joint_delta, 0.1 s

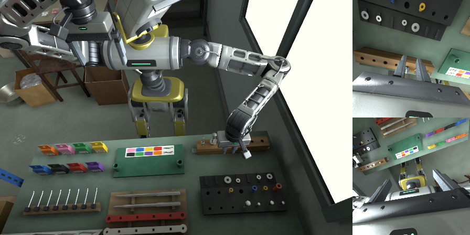R joints 138 19 -77 87 -41 115 -95, 275 -51 545, 0 0 -100, 0 -100 0, 110. L joints 41 80 -47 121 81 -90 45, 342 349 148, -1 0 -100, 11 -99 0, 26. Torso joints 448. Base. Camera 715 207 881, -58 -9 -81, -7 100 -6

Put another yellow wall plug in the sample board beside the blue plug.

L526425498416465464469504 B500500500
